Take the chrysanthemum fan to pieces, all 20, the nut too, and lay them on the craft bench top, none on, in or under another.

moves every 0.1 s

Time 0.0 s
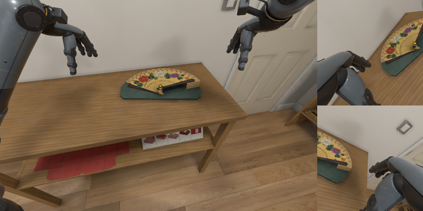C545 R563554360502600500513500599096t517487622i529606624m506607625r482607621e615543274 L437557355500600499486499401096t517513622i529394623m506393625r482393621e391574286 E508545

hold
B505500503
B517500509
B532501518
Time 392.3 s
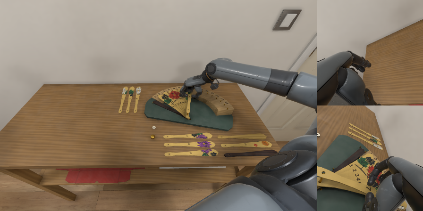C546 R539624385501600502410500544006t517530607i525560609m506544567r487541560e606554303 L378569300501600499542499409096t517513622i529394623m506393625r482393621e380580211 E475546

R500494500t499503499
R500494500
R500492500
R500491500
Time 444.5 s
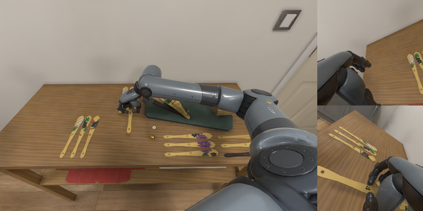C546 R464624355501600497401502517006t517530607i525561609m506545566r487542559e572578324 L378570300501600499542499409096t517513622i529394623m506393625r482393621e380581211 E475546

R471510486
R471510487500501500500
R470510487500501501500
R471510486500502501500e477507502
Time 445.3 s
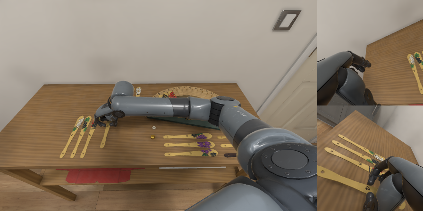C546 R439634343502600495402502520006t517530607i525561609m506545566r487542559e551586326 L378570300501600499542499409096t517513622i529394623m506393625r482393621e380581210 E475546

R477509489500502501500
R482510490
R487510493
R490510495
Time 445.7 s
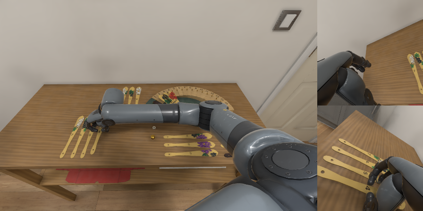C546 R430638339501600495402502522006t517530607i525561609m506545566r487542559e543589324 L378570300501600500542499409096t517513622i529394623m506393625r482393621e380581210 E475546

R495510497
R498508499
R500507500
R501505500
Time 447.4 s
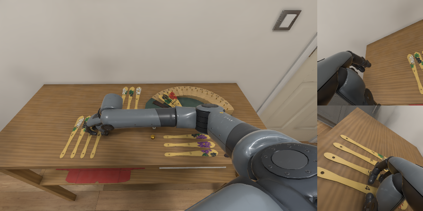C546 R429643338501600495402502522009t517528607i525563609m506544567r487542559e542591322 L378570300501600500542499409096t517513622i529394623m506393625r482393621e380581210 E475546

Rr500499504
Rm500500504r500499503
Rr500499502
hold
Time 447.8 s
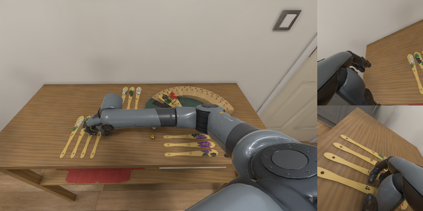C546 R429643338501600495402502522011t517527607i526565609m506544573r487540564e542591322 L378570300501600500542499409096t517513622i529394623m506393625r482393621e380581210 E475546

hold
R500498500
R500496500
R500492500r500500501
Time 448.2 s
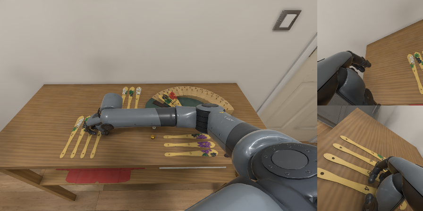C546 R429642338501600495402502522011t517527607i526565609m506544573r487540565e542591323 L378570300501600500542499409096t517513622i529394623m506393625r482393621e380581210 E475546

R501489500m500500501
R506487503r500500501
R513485506500499500500m500500501r500500501
R522485510500498500500m500500501
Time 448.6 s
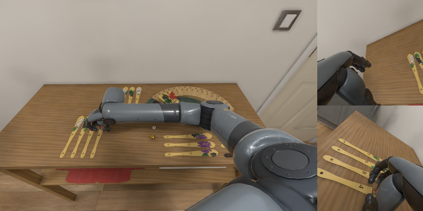C546 R433636340501600496402501521011t517527607i526565609m506544574r487540566e545589324 L378570300501600500542499409096t517513622i529394623m506393625r482393621e380581210 E475546

R530486513500497501500
R534486516500496501500
R536486517500496501500
R537486517500496501500
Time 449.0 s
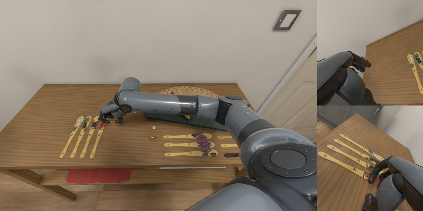C546 R448630347499600496401499516011t517527607i526565609m506544575r487540566e558585325 L378570300501600500542499409096t517513622i529394623m506393625r482393621e380581210 E475546

R537486517500496502500e532484500
R537487517500496501500
R537487517500496501500
R537489518500495501500
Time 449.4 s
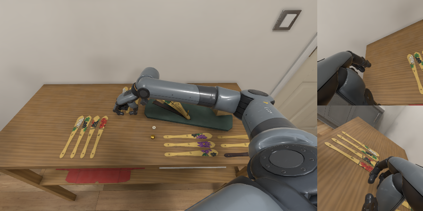C546 R464623355496600497401497509011t517527607i526565609m506544575r487540566e572578325 L378570300501600500542499409096t517513622i529394623m506393625r482393621e380581210 E475546

R538493519500495501500
R539496518500496501500
R540498518500496501500
R540499519500496501500
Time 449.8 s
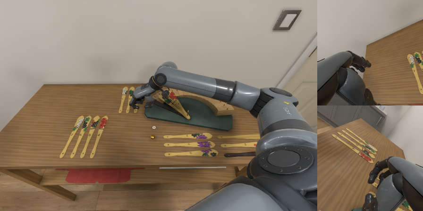C546 R481622363494600497400494503011t517527607i526565609m506544575r487540566e582573321 L378570300501600500542499409096t517513622i529394623m506393625r482393621e380581211 E475546

R541500520500496501500
R540500519500496501500
R540500518500496501500
R539500518500496502500
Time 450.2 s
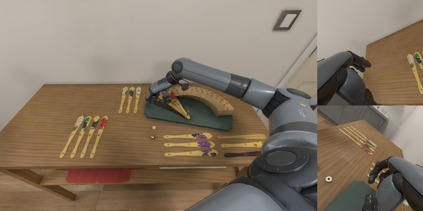C546 R499622371492600497400492497011t517527607i526565609m506544575r487540566e589571317 L378570300501600500542499409096t517513622i529394623m506393625r482393621e380581211 E475546

R539501518500495501500e508494496
R539501518500495501500
R539501518501496501500
R537503516500496501500
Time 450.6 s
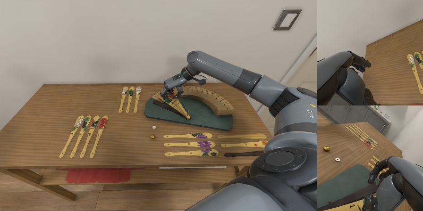C546 R516622379490599498401490490011t517527607i526565609m506544575r487540566e593569315 L378569300501600499542499409096t517513622i529394623m506393625r482393621e380580211 E475546

R533503515500496501500
R524506512
R515509508500499500500
R508512503
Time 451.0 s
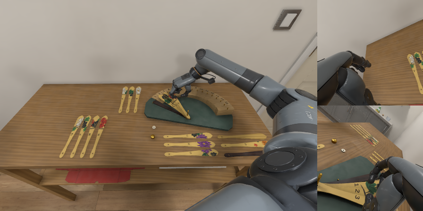C546 R525625384488599497402488486011t517527607i526565609m506544575r487540566e592570315 L378569300501600500542499409096t517513622i529394623m506393625r482393621e380580211 E475546

R503513501
R501512500
R500510500
R500507500
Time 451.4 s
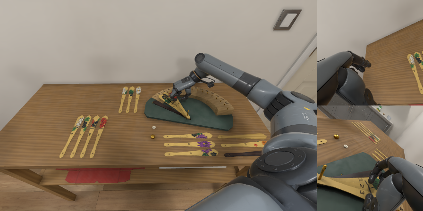C546 R526630384489599497402489486011t517527607i526565609m506544575r487540566e591572315 L378569300501600499542499409096t517513622i529394623m506393625r482393621e380580211 E475546

R499504500
R500502500
hold
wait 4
R499499500
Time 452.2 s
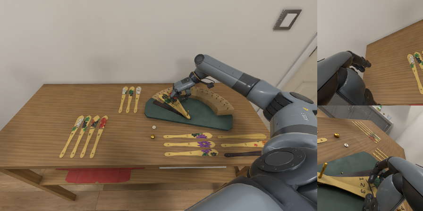C546 R526631384489599497402489487011t517527607i526565609m506544575r487540566e591573315 L378569300501600499542499409096t517513622i529394623m506393625r482393621e380580211 E475546

hold
hold
hold
R500501500
R500502500
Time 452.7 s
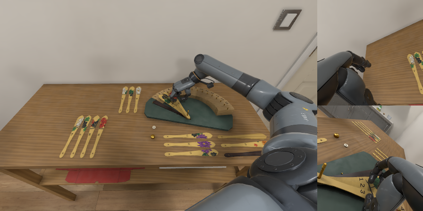C546 R525631384489599498402489487011t517527607i526565609m506544575r487540566e591573316 L378569300501600500542499409096t517513622i529394623m506393625r482393621e380580211 E475546

R500504500
R501505499
R500505499e499498501
R500505500
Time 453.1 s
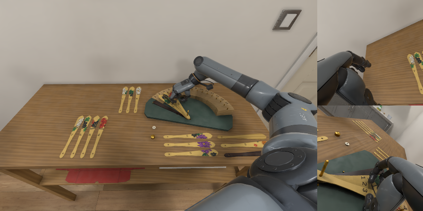C546 R525633384489599497402489487011t517527607i526565609m506544575r487540566e590574316 L378570300501600500542499409096t517513622i529394623m506393625r482393621e380581211 E475546

R500504500
R499505500
R500504500
R500504500
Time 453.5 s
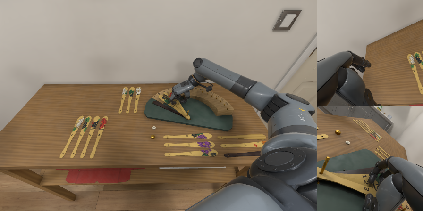C546 R525636384489599497402489486011t517527607i526565609m506544575r487540566e590574316 L378570300501600499542499409096t517513622i529394623m506393625r482393621e380581210 E475546

hold
R500501500
R501501500
hold
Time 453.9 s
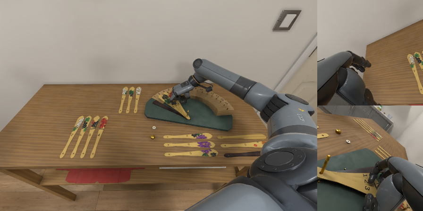C546 R525636384489599498402489487011t517527607i526565609m506544575r487540566e589575316 L378570300501600500542499409096t517513622i529394623m506393625r482393621e380581210 E475546

hold
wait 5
Rt500505500i500495500
hold
Ri500495500
